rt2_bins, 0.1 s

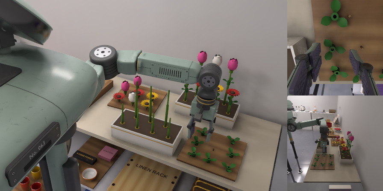R 621 -363 61, 0 0 -100, -11 -99 0, 52. Base. Camera -278 -447 799, 79 27 -55, 35 -94 4

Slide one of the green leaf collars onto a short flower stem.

0 128 128 124 128 128 128 144 128 128 128
